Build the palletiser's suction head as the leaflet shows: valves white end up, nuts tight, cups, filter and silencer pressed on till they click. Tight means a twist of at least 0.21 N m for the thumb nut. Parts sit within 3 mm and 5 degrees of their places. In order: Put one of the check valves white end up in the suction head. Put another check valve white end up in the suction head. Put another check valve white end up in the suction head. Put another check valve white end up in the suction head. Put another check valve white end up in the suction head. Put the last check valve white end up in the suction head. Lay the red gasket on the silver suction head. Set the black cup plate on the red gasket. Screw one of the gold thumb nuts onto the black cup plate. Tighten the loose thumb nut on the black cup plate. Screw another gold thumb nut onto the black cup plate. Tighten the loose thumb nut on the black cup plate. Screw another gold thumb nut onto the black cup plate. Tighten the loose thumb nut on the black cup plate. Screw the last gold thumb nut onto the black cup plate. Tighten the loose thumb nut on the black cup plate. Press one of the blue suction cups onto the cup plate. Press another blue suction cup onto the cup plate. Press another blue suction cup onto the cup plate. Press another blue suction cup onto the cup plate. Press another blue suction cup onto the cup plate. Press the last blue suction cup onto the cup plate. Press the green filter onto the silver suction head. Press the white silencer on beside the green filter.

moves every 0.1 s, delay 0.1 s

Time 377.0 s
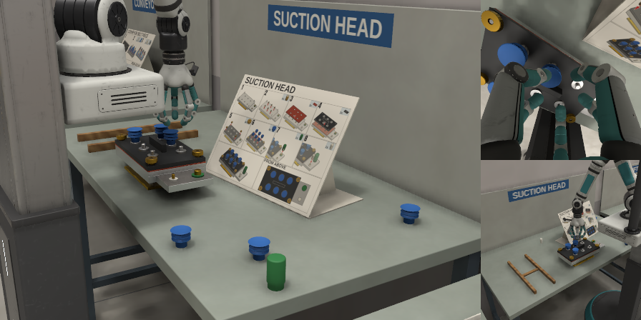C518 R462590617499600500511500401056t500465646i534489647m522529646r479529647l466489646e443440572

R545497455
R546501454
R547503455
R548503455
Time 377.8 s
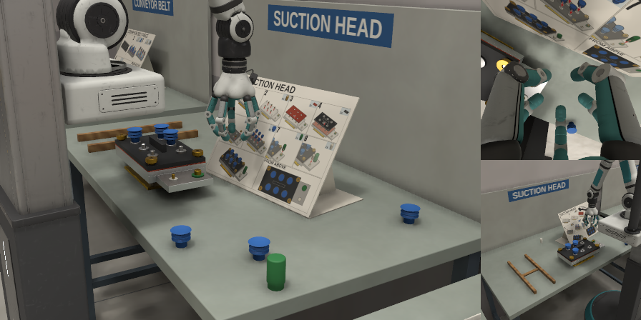C518 R502590578499600500511500401056t500465646i534489647m522529646r479529647l465488646e459438554

R548501454
R547500454
R546500454
R546501453
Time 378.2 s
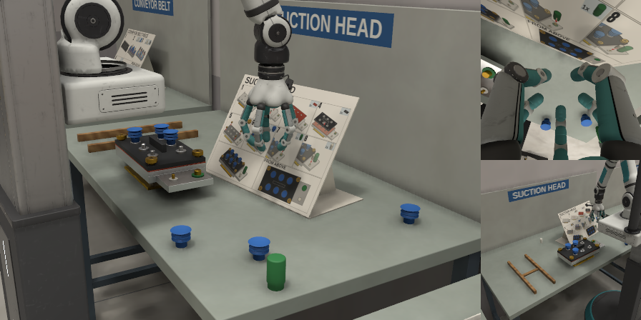C518 R523591558499600501511501401056t500465646i534489647m522529646r479529647l465488646e470441546

R548502454
R549503457
R552506462
R555510469
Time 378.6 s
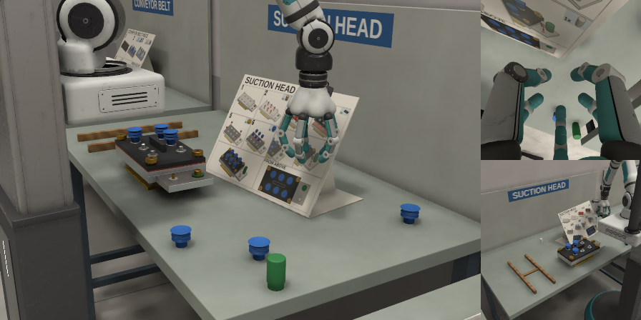C518 R547592536499600501511501401056t500465646i534489647m522529646r479529647l465488646e484450535

R558515480
R560518490
R560521500
R558523508
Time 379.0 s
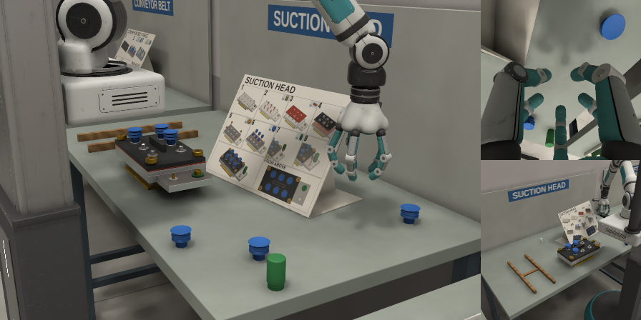C518 R570599530499600501511501401056t500465646i534489647m522529646r479529647l465488646e497462533

R555524513
R551523513500500498500
R539518511
R526511508
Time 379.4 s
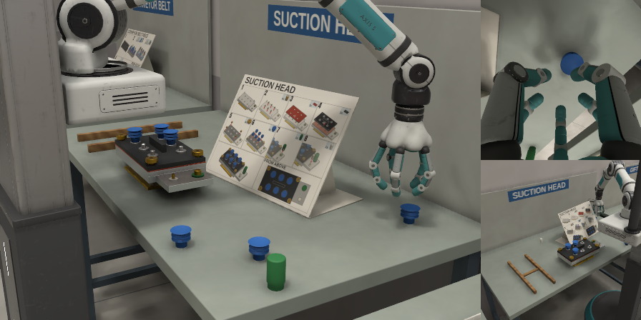C518 R595610534499600500511500401056t500465646i534489647m522529646r479529647l465488646e512488535

R513505504
hold
hold
R499499501
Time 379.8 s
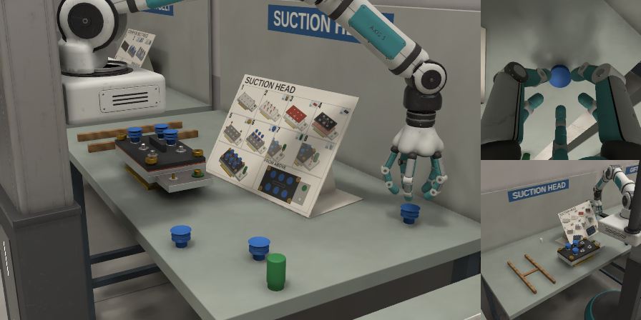C518 R599612535500600500511500401056t500465646i534489647m522529646r479529647l465488646e514492535

R499500501
R499506501
R499513502
R499519503
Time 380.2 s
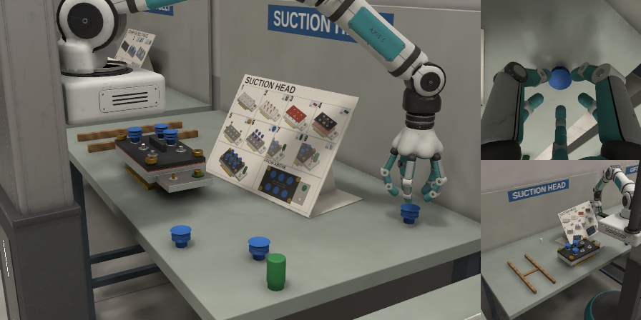C518 R599614536500600500511500401056t500465646i534489647m522529646r479529647l465488646e514493535

R500521503
R499518501
R499513500
hold
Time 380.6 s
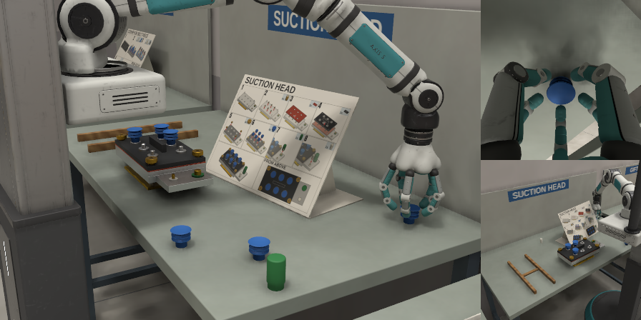C518 R599623537500600500511500401056t500465646i534489647m522529646r479529647l465488646e516501536

R498501500
hold
R499499500
Rt500501500i499500500m499499500r501499500
Rt500504500i495501500m497497500r503496500l503501500
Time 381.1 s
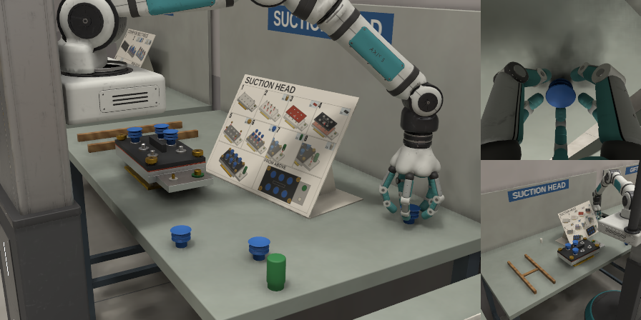C518 R599624537500600500511500401056t500465646i534489647m522529646r479529647l465488646e516501536

Rm497497500
R499499500500499500500t500504500i495502500m497497500r503496500
Rt500504500i495502500m497496500r503496500l503501500
R499499500500499500500t500504500i495502500r503496500l503501500
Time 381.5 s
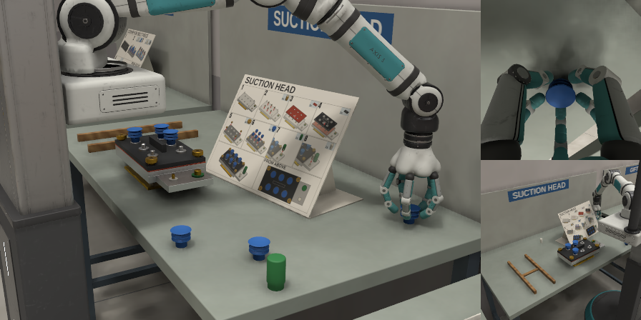C518 R599624537500600500512500401046t500469646i529490647m518526646r482525647l468489646e516501536

Rt500504500i495502500m497496500r503496500l503501501
R499498500500499500500t500504500i495502500m497496500r503496500l503501501
R499498500500498500500t500504500i498501500m497496500r501500500l504502500
R499497500t500499500i500500499m500499500l505502500
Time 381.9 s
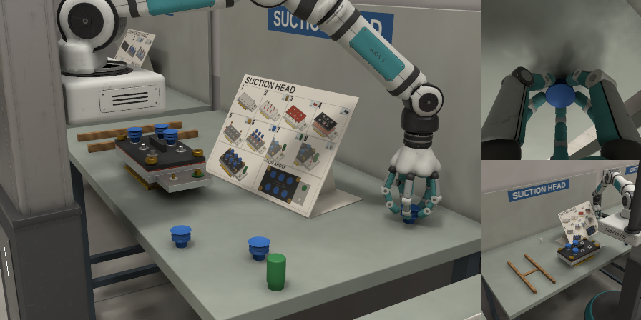C518 R599624537500600500513500401038t500473647i525492647m516522647r484522648l472490647e516501536

R499494500i500500499l505502500
R498485500500502499500t500503499i496501498m498497498r503496498l502501499
R494475499500504500500t500506498i492502497m495494497r505493497l505502497
R482464496t500505499i493502498m496495498r504494498
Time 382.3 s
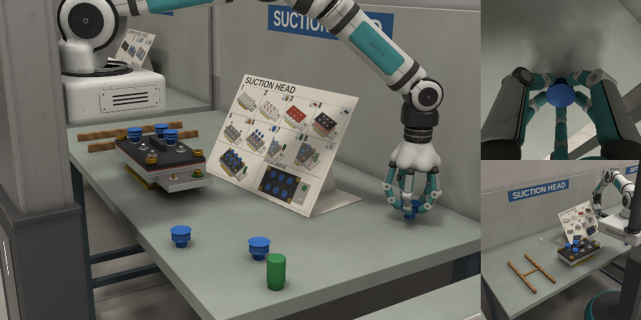C518 R599619537500600500512500401038t500474646i525492647m516521647r484522647l474492647e515498536

R468458494l504501498
R454459492
R445465491i493502498m496495498l505502498
R440469491t500504498i493503497m496494497r504494497
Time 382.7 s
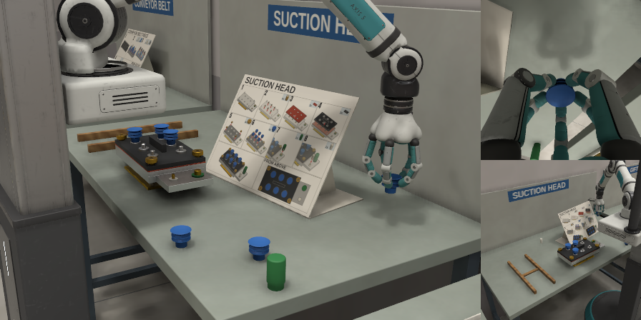C518 R580601533501600500511500401035t500475647i524492647m515521647r485521647l474491646e503470534

R440471494l506502497
R442477504
R447484515
R461492521
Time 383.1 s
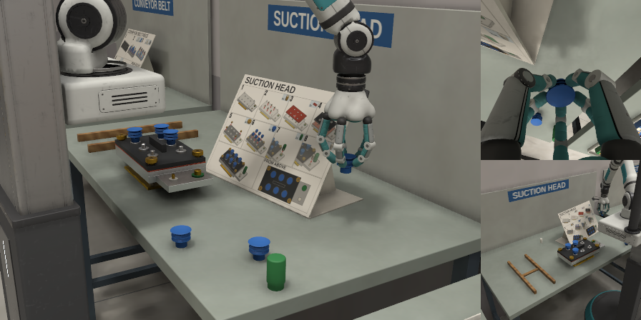C518 R557591534501600500511500401034t500476646i524492647m515520646r485521647l475491646e490455534

R477498520i493502497
R490501512l505503499
R497500504
hold
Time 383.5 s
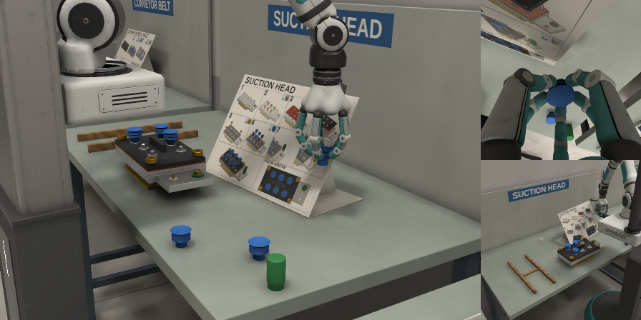C518 R549591541500600500511500401033t500476646i524492647m515520646r485520646l474491646e484449538

R499499499
hold
hold
B499502500
B495508500
